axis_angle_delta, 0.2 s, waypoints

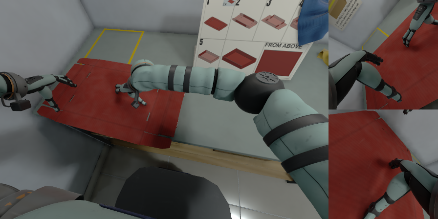R 450 239 781, 0 0 -100, 26 97 0, 81, tips 13 -31 89, 18 110 90, 3 111 91. L 356 410 900, 0 0 -100, -100 0 0, 81, tips 13 10 103, 18 -89 104, 3 -89 105. Base. Head 12 48. Camera 197 19 1237, 44 14 -89, 20 -98 -5

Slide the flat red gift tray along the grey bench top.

right position: 0.0 0.0 -0.4; gripper: 8.0; thumb: -0.1 0.0 0.0; index: 0.0 0.0 0.0; middle: 0.0 0.0 0.0
left position: 0.0 0.0 0.0
head: -0.2 0.0
